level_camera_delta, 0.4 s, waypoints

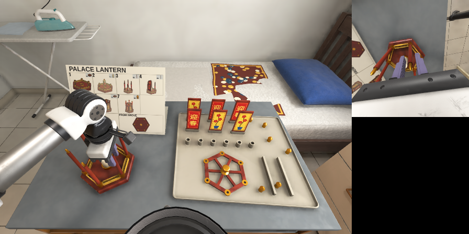R -199 488 276, -1 100 0, 0 0 -100, 26. Base. Head 0 47. Camera 645, 0 73 68, 100 0 0

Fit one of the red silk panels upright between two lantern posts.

R518427515500500500503 B500500500
